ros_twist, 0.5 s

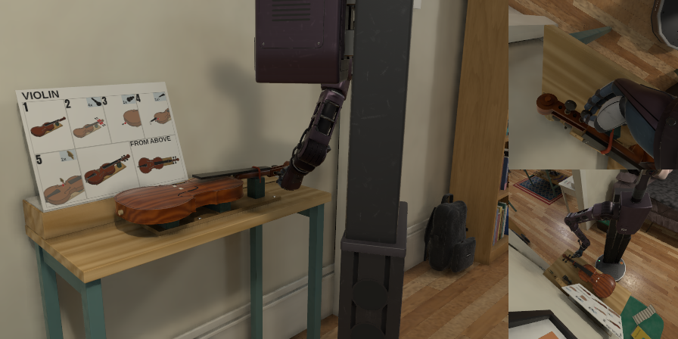R 195 -457 880, 71 -71 -4, -3 2 -100, 6, tips 13 29 103, 21 48 106, 7 49 106, -8 34 48, -19 35 43. Base. Camera -152 896 1248, 30 -92 -24, -95 -31 -1

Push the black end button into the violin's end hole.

twist: {linear: {x: -0.001, y: 0.003, z: 0.119}, angular: {x: 0.26, y: -0.39, z: -0.48}}
gripper: {position: 0.027}
thumb: {thumb_x: 0.000, thumb_y: -0.016, thumb_z: 0.001}
index: {index_x: 0.000, index_y: 0.021, index_z: 0.000}
middle: {middle_x: -0.002, middle_y: 0.022, middle_z: -0.001}
ring: {ring_x: 0.000, ring_y: -0.002, ring_z: 0.009}
little: {little_x: 0.000, little_y: -0.003, little_z: 0.006}
cmd_vel: {linear: {x: 0.000, y: 0.000}, angular: {z: 0.000}}
